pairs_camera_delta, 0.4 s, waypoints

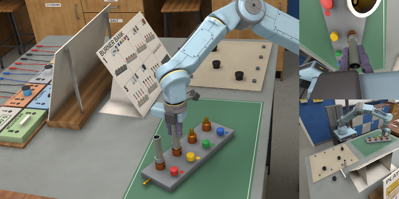R 87 102 1263, 11 85 52, -86 -18 48, 20. Base. Camera 860, -11 -85 -52

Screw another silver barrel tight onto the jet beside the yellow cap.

position x=-1 y=+1 z=-3 rotation rx=+2.0 ry=+15.5 rz=+9.5 grip=-10
